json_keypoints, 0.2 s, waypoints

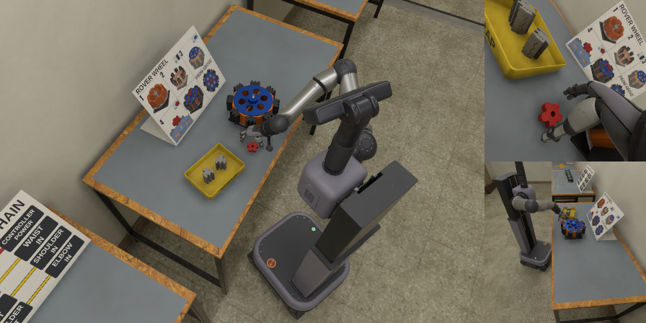R 406 26 846, 0 0 -100, 88 48 0, 76, tips 12 -5 105, 20 84 106, 5 83 106, -8 33 55. Base. Camera -202 561 2104, 39 -31 -87, -61 -79 1
{"arm": {"points": [405.8, 25.8, 965.6, 363.8, 3.3, 845.4, 448.1, 49.3, 845.7], "thumb": [12.4, -5.0, 104.6], "index": [19.5, 84.1, 105.5], "middle": [5.1, 83.1, 105.8], "ring": [-8.0, 33.4, 55.1]}, "base": [0.0, 0.0, 0.000]}

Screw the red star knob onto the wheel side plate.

{"arm": {"points": [406.1, 24.8, 948.1, 372.6, 7.4, 828.0, 440.0, 43.6, 828.3], "thumb": [12.4, 6.0, 104.6], "index": [19.5, 73.1, 105.5], "middle": [5.0, 72.1, 105.8], "ring": [-8.1, 33.9, 54.5]}, "base": [-0.1, 0.1, -0.001]}
